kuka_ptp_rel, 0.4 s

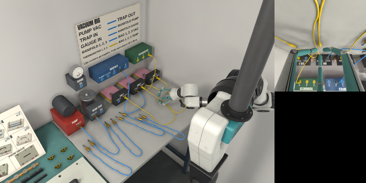R joints -17 51 -15 111 3 -40 -7, 534 -431 46, 73 -7 -68, 42 83 37, 22, tips 0 -18 199, 15 8 200, -15 8 200. Torso joints 532. Base. Camera -149 555 1101, 51 -57 -64, -74 -67 0

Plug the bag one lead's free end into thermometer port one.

PTP_REL {A1 0.15, A2 -0.18, A3 -0.12, A4 -0.34, A5 -0.08, A6 0.20, A7 -0.08}
